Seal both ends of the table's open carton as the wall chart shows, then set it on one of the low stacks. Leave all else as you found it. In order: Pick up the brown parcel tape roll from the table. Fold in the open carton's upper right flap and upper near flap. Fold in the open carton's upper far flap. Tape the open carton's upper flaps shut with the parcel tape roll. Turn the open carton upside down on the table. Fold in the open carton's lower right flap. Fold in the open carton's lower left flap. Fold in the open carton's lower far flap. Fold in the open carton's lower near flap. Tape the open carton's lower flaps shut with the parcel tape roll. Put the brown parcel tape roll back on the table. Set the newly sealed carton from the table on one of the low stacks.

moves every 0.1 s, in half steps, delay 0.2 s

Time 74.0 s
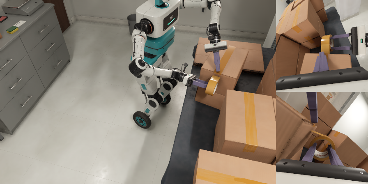C545 R603752508585499447451461422049e487713514 L612738524508572431409534525000e622682644

R511472515535500477500
R506478505519502486500
R504492505506500495500
hold
hold
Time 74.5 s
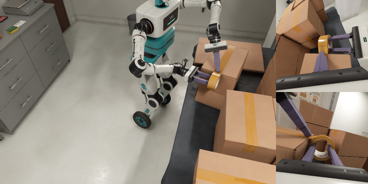C545 R605746511585500447447491416049e487714514 L612738524508572431409534525000e622683644

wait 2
R501500502
R502500503
R504500505
R505502504
R505504504
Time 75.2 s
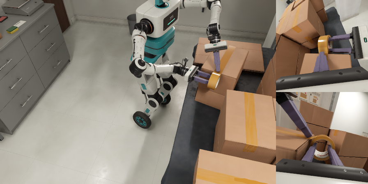C545 R605746512585500447447490416049e488714514 L612738524508572431409534525000e622683644

R504506505497500502500
R505510506487500507500
R505514506479498512500
R505518506475498516500
R504518505471498518500
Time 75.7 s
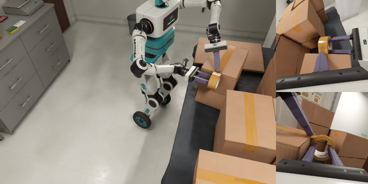C545 R606749512584499446447480417049e490715514 L612738524508572431409534525000e622682644

R502522506471498518500
R502522503471500518500
R501522502470500519500
R500520500470498519500
R500520500471498518500
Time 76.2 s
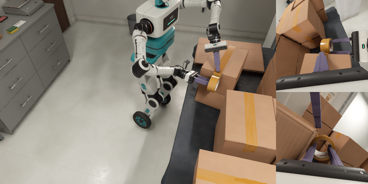C545 R605755512584499447453450427049e492716514 L612738524508572431409534525000e622682644

R502522499471500518500
R502524499471500518500
R501526502471500518500
R501528504471500518500
R504526505473500517500
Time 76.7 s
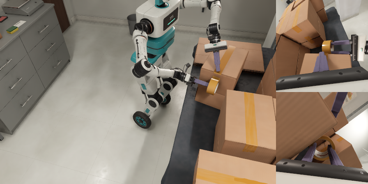C545 R605761512585499447464425445049e495717515 L612738524508572431409534525000e622682644

R502520503478500514500
R501510502487498509500
R501502502500498503500
R501496502509500496500
R502490503517500490500
